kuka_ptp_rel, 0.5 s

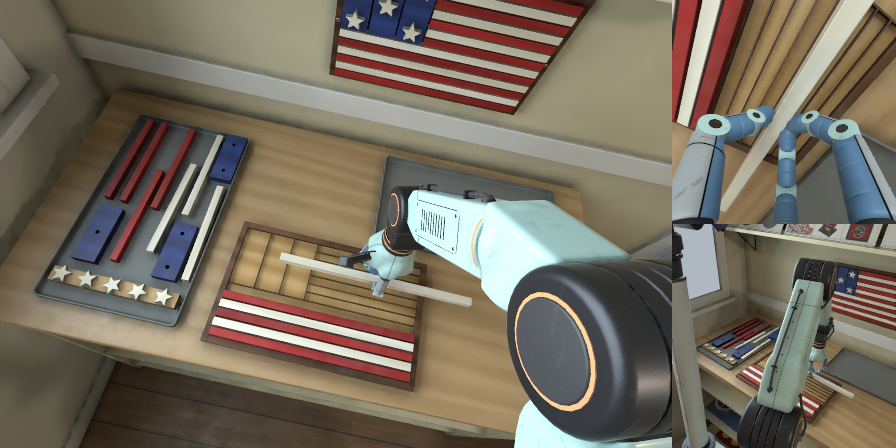R joints -14 38 101 3 40 16, 482 132 915, -6 3 -100, 99 -8 -6, 10, tips 0 -19 146, 6 7 143, -6 8 142. Torso joints 320. Base. Camera 194 257 1647, 47 -3 -88, 13 -99 10

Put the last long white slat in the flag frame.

PTP_REL {A1 -8.99, A2 -0.66, A3 2.83, A4 1.49, A5 -2.04, A6 8.13}
GRIP(0.0)
